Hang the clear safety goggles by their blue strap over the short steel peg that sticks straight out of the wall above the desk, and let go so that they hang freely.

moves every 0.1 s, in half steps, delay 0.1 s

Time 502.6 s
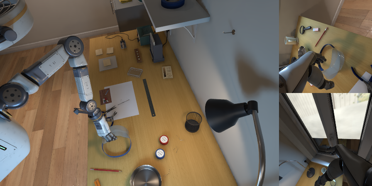C552 R418546243574562526526511404096t515488623i521606624m504606625r487607622l472604602e344555212 L439707356538584538506456590075t515497625i521408626m504407625r488406622l472405607e421596394

L507552509t500503499m500499500
L506542507
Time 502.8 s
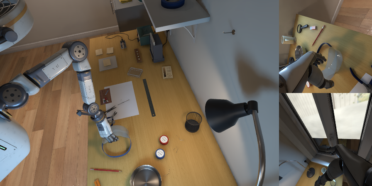C552 R418546243574562526526511404096t515488623i521606624m504606625r487607622l472604602e344555212 L440714357538584538506456590073t515496625i521408626m504407625r488406622l473405607e424601392

L505530504
L501520503t500501500
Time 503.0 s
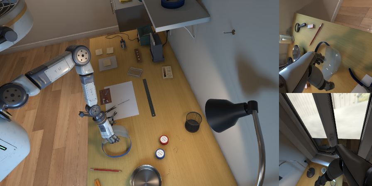C552 R418546243574562526526511404096t515488623i521606624m504606625r487607622l472604602e344555212 L441718358538584538506456590078t515499624i521407626m504407625r488406622l473405607e426604390

L501510503
L500504500
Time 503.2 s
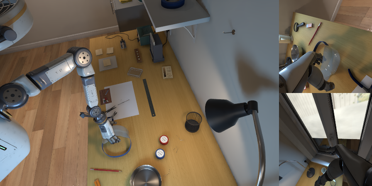C552 R418546243574562526526511404096t515488623i521606624m504606625r487607622l472604602e344555212 L441719358538584538506456590078t515500624i521407626m504407625r488406622l473405607e427606390

hold
L500500500
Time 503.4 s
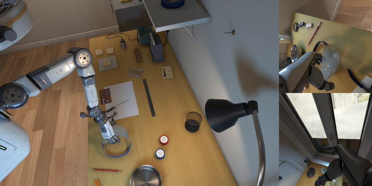C552 R418546243574562526526511404096t515488623i521606624m504606625r487607622l472604602e344555212 L441720358538584538506456590078t515500624i521407626m504407625r488406622l473405607e427606389

Lt500495500i500504500m500505500r500505500l500509502
Ll500511502
Lt500495500m500505500r500505500l500510502
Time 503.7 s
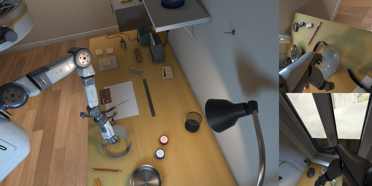C552 R418546243574562526526511404096t515488623i521606624m504606625r487607622l472604602e344555212 L441720358538584538506456590077t515499624i521407626m504407625r488407622l473407608e427606389

Lt500495500i500504500m500505500r500505500l500507501
Lt500495500m500505500r500505500l500506500
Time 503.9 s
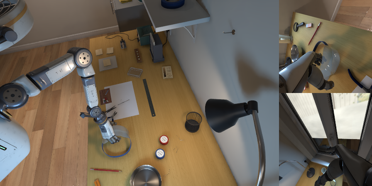C552 R418546243574562526526511404096t515488623i521606624m504606625r487607622l472604602e344555212 L441720358538584538506456590070t515495624i521410626m504411625r488411622l473415609e427606389

Lt500495500i500504500m500505500r500505500
Lt500496500i500504500m500505500r500505500l500504500
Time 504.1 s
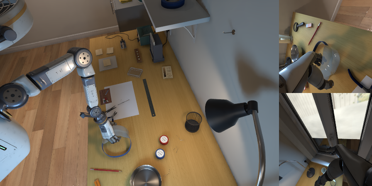C552 R418546243574562526526511404096t515488623i521606624m504606625r487607622l472604602e344555212 L441720358538584538506456590064t515492624i521413626m504414625r488414622l473419609e427606389

Lt500496500i500504500m500505500r500505500l500505500
Lt500496500i500504500m500505500r500505500l500505500
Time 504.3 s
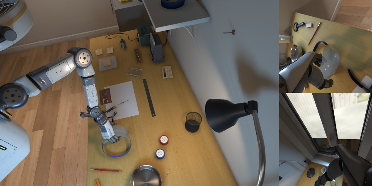C552 R418546243574562526526511404096t515488623i521606624m504606625r487607622l472604602e344555212 L441720358538584538506456590059t515490624i521415626m504417625r488417622l473422609e427606389

Lt500496500i500504500m500505500r500505500l500505500
Lt500496500i500505500m500505500r500505500l500505500
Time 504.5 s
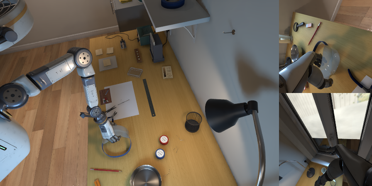C552 R418546243574562526526511404096t515488623i521606624m504606625r487607622l472604602e344555212 L441720358538584538506456590054t515488624i521417626m504420625r488420622l473425609e427606389

Lt500501500i500505500m500505500r500505500l500505500
Lt500501500i500500499m500505500r500505500l500505500
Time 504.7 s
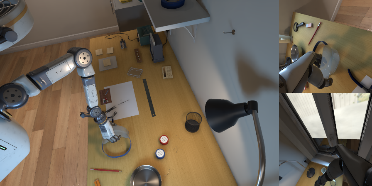C552 R418546243574562526526511404096t515488623i521606624m504606625r487607622l472604602e344555212 L441720358538584538506456590050t515486624i521419626m504424625r488423622l472428609e427606389

Li500499500m500505500r500505500l500505500
Lt500498500i500501500m500501500r500503500l500499500
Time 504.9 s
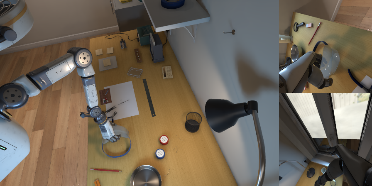C552 R418546243574562526526511404096t515488623i521606624m504606625r487607622l472604602e344555212 L441720358538584538506456590049t515488624i521421626m504426626r488426622l472431609e427606389

Lt501481497i500510499m500504498l500494500
Lt502465492i500519497m500508497l500494500
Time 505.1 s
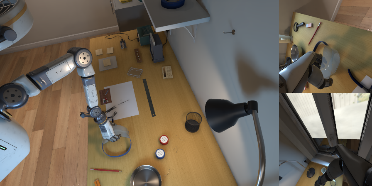C552 R418546243574562526526511404096t515488623i521606624m504606625r487607622l472604602e344555212 L441720358538584538506456590049t515488624i521420626m504428626r488429622l472433609e427606389

Lt504455484i500524494m500513495
Lt503458485r500507498
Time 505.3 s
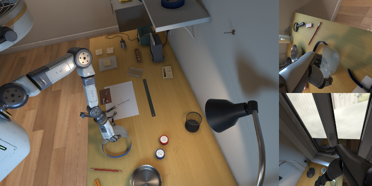C552 R418546243574562526526511404096t515488623i521606624m504606625r487607622l472604602e344555212 L441720358538584538506457590044t516484624i521422625m504427625r488428622l472428609e427606389

Lt502458485i500526494m500517495l500502500
Lr500508498
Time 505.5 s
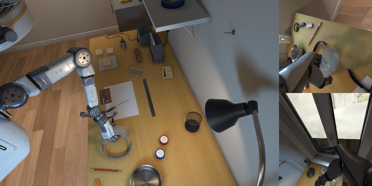C552 R418546243574562526526511404096t515488623i521606624m504606625r487607622l472604602e344555212 L441719358538584538506457590043t517482624i521422625m504426625r488428622l472428609e427606389

L501500503
L501486503
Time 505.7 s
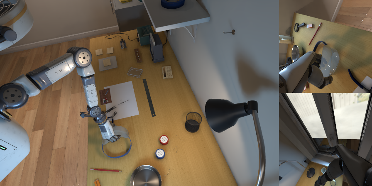C552 R418546243574562526526511404096t515488623i521606624m504606625r487607622l472604602e344555212 L441719358538585537506458590043t517482624i520422625m504427625r487429621l472429609e427606389

L504468502503498499500
L508448501498496495500
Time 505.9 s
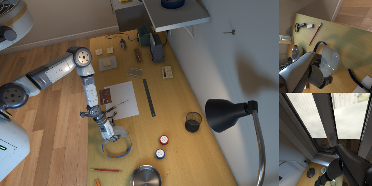C552 R418546243574562526526511404096t515488623i521606624m504606625r487607622l472604602e344555212 L441718358538584538506457590042t517481624i520422625m504427626r487429621l472430609e427605390

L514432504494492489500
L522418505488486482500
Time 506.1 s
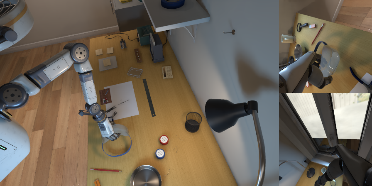C552 R418546243574562526526511404096t515488623i521606624m504606625r487607622l472604602e344555212 L442713358539584537504458591041t517481624i520422625m504427626r487429621l472430609e424601392

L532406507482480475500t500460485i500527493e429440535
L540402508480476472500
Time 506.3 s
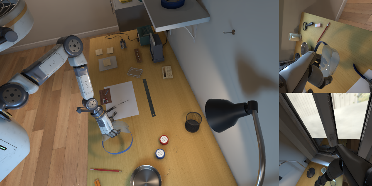C552 R418546243574562526526511404096t515488623i521606624m504606625r487607622l472604602e344555212 L444704359543583536497462592041t517481624i520422625m504427626r487429621l472430609e419594396

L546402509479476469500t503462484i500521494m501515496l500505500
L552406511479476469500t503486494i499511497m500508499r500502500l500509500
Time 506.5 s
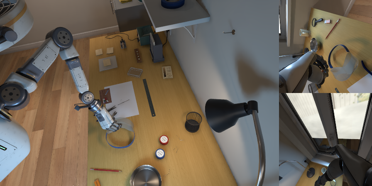C552 R418546243574562527526511404096t515488623i521606624m504606625r487607622l472604602e344556212 L449693360548581534484470594000t516451615i521443621m504441621r488435620l472430609e409588399

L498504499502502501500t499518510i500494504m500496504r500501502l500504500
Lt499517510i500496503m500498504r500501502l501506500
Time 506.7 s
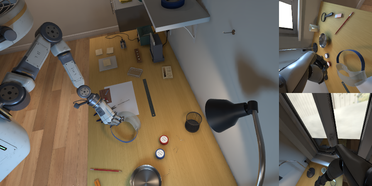C552 R418546243574562527526511404096t515488623i521606624m504606625r487607622l472604602e344555212 L454682361554578532473480594000t516448614i521442622m504445621r488436620l472434609e399585402

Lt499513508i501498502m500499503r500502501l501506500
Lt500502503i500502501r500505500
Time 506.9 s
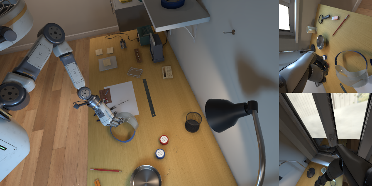C552 R418546243574562526526511404096t515488623i521606624m504606625r487607622l472604602e344555212 L451688360551579533480474594003t515459622i521439624m504442624r488437622l472436609e405586401

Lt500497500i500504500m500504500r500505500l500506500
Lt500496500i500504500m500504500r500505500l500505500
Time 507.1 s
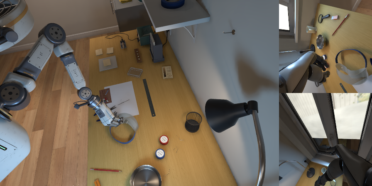C552 R418546243574562526526511404096t515488623i521606624m504606625r487607622l472604602e344555212 L451688360551579533479474594006t515463624i521439625m504443625r488439622l473441609e405586401

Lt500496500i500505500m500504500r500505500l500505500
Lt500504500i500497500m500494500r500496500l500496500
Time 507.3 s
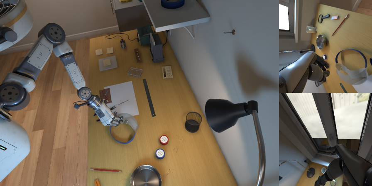C552 R418546243574562526526511404096t515488623i521606624m504606625r487607622l472604602e344555212 L451688360551579533479474594002t515460624i521442625m504446625r488442622l473444609e405586401

Lt500520500i500484500m500483500r500483500l500479500
Lt500532500i500473500m500470500r500476500l500476501
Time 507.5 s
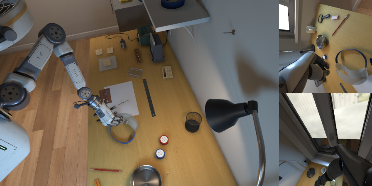C552 R418546243574562526526511404096t515488623i521606624m504606625r487607622l472604602e344555212 L451688360551579533479474594000t515459624i521444625m504446625r488444622l473446609e405586401

Lt500535500i500470500m500467500r500472501l501471499
Li500478500m500477500l500479498
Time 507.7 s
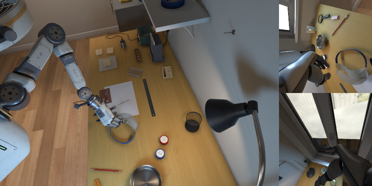C552 R418546243574562526526511404096t515488623i521606624m504606625r487607622l472604602e344555212 L451688360551579533479474594031t515476625i521429626m504431625r487429622l472429610e405586401

Lm500488500r500486499l501487498
Lm500496500l500494498
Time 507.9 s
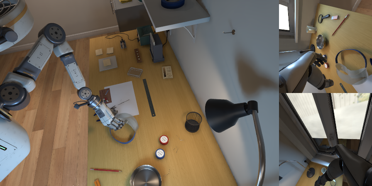C552 R418546243574562526526511404096t515488623i521606624m504606625r487607622l472604602e344555212 L451688360551579533479474594070t515495625i521411626m504411625r487413623l473412609e405586401

Ll500496499
hold
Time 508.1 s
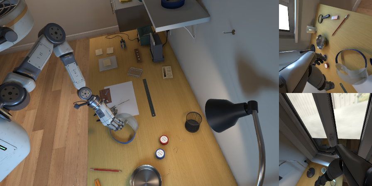C552 R418546243574562526526511404096t515488623i521606624m504606625r487607622l472604602e344555212 L451688360551579533479474594077t515499624i521407626m504407625r487407622l473408608e405586401

Le487510505
Le474518510
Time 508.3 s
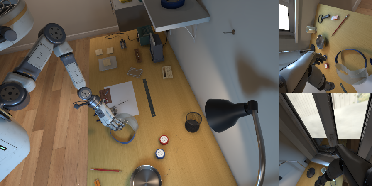C552 R418546243574562526526511404096t515488623i521606624m504606625r487607622l472604602e344555212 L451688360551579533479474594078t515500624i521407626m504407625r487406621l473406607e405586401

Le471518512
L499500502e472516510
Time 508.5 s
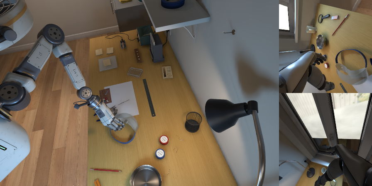C552 R418546243574562526526511404096t515488623i521606624m504606625r487607622l472604602e344555212 L451688360551579533479474594078t515500624i521407626m504407625r487406621l473407608e402588402

Le470520509
Le468524508
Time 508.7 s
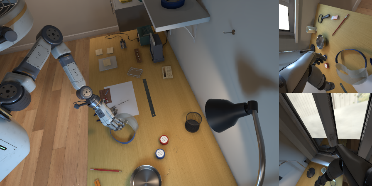C552 R418546243574562526526511404096t515488623i521606624m504606625r487607622l472604602e344555212 L451688360551579533479474594078t515500624i521407626m504407625r487406621l473407608e399590403

Le473522506
Le472524505
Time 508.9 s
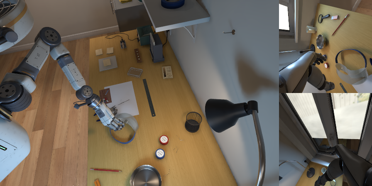C552 R418546243574562526526511404096t515488623i521606624m504606625r487607622l472604602e344556212 L451688360551579533479474594078t515500624i521407626m504407625r487406621l473407608e396592404

Le470526504
Le472524503
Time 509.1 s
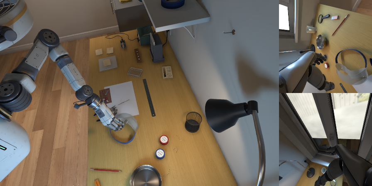C552 R418546243574562526526511404096t515488623i521606624m504606625r487607622l472604602e344555212 L451688360551579533479474594078t515500624i521407626m504407625r487406621l473407608e393594404

Le474522504
Le469526502
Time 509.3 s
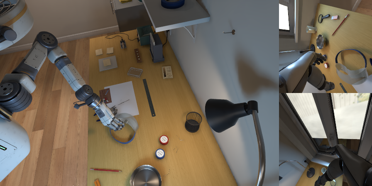C552 R418546243574562526526511404096t515488623i521606624m504606625r487607622l472604602e344555212 L451688360551579533479474594078t515500624i521407626m504407625r487406621l473407608e390597405

Le465532500
Le464536498
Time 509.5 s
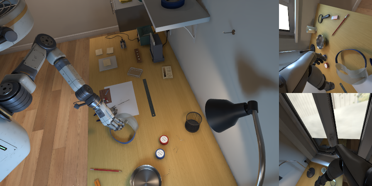C552 R418546243574562526526511404096t515488623i521606624m504606625r487607622l472604602e344556212 L451688360551579533479474594078t515500624i521407626m504407625r487406621l473407608e386600405

L499502502e463538495
Le462542492
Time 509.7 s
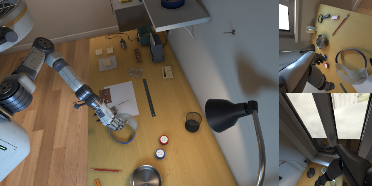C552 R418546243574562526526511404096t515488623i521606624m504606625r487607622l472604602e344556212 L451688360551579533479474594078t515500624i521407626m504407625r487406621l473407608e382604405

L500502504501504503500
L503502508501512507500
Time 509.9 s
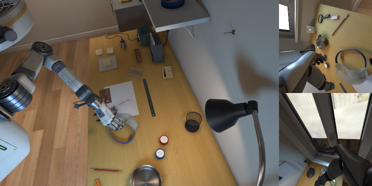C552 R418546243574562526526511404096t515488623i521606624m504606625r487607622l472604602e344556212 L451688360551579533479474594078t515500624i521407626m504407625r487406621l473407608e378609404

L505504513502520510500
L505508518503526512500
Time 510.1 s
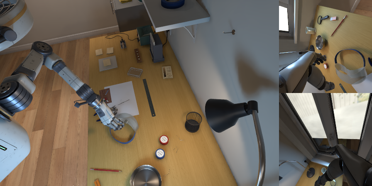C552 R418546243574562526525511404096t515488623i521606624m504606625r487607622l472604602e344556212 L451688361551580531484473595078t515500624i521407626m504407625r487406621l473407608e381605404

L504508515503524512500e587424490
L504506511502520512500e573446483
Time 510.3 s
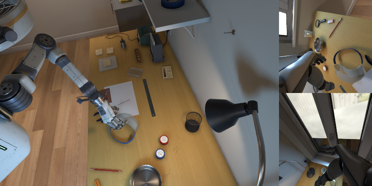C552 R418546243574562526526511404096t515488623i521606624m504606625r487607622l472604602e344556212 L452689363550582527494471596078t515500624i521407626m504407625r487406621l473407608e390596405

L504506511502516510500e552464485
L504506511503514508500e535480489
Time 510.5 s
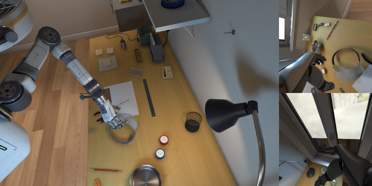C552 R418546243574562526525511404096t515488623i521606624m504606625r487607622l472604602e344556212 L452690364548584524503471596078t515500624i521407626m504407625r487406621l473407608e398590403

L505508513505518509500e514500497
L506510516503526512500e498524504
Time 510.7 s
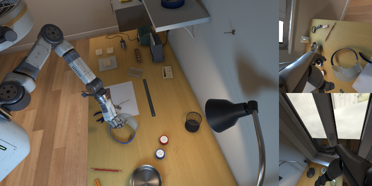C552 R418546243574562526526511404096t515488623i521606624m504606625r487607622l472604602e344555212 L453690365547585523509470595078t515500624i521407626m504407625r487406621l473407608e402588402

L508510517503530514500
L507512518502532516500
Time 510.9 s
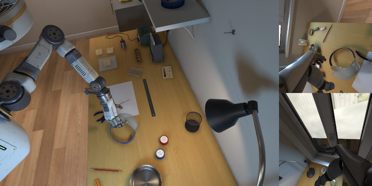C552 R418546243574562526526511404096t515488623i521606624m504606625r487607622l472604602e344555212 L454692367545587520519469593078t515500624i521407626m504407625r487406621l473407608e402590402

L505516518504532517500
L507518518504530515500
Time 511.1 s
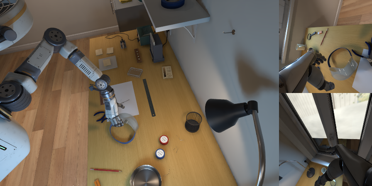C552 R418546243574562526526511404096t515488623i521606624m504606625r487607622l472604602e344555212 L454693369542589515532470590078t515500624i521407626m504407625r487406621l473407608e403593402

L509520519504530515500
L509522519504532515500
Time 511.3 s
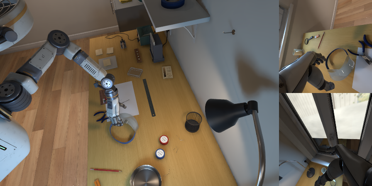C552 R418546243574562526526511404096t515488623i521606624m504606625r487607622l472604602e344555212 L455695370538592512544471585078t515500624i521407626m504407625r487406621l473407608e407595401

L511532520504528515500
L512546523504526515500
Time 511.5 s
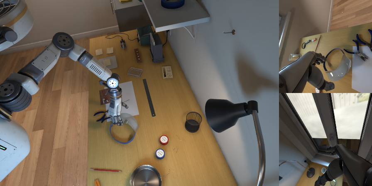C552 R418546243574562526526511404096t515488623i521606624m504606625r487607622l472604602e344555212 L456697372534594509555472578078t515500624i521407626m504407625r487406621l473407608e412597399

L513556521502518510500
L514566517
